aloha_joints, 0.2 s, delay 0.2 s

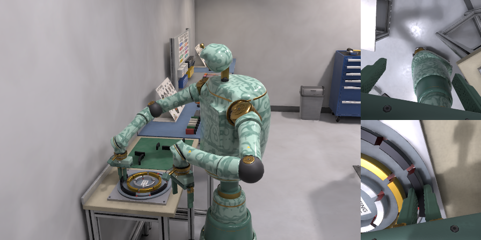R joints 71 22 -92 61 100 -84 6, 539 -176 893, 0 0 -100, 86 -51 0, 12. L joints 56 69 -65 129 108 -109 108, 337 297 1023, 0 0 -100, 27 -96 0, 110. Torso joints 436. Base. Camera 634 1437 1804, -24 -91 -35, -96 26 -3
[0.970, 1.201, -1.140, 2.248, 1.888, -1.902, 1.883, 1.00, 1.238, 0.390, -1.611, 1.069, 1.754, -1.468, 0.110, 0.11, 0.436, 0.000, 0.000, 0.000]

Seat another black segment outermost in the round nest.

[0.970, 1.201, -1.140, 2.248, 1.888, -1.902, 1.883, 1.00, 1.223, 0.382, -1.609, 1.049, 1.741, -1.453, 0.094, 0.00, 0.436, 0.000, 0.000, 0.000]
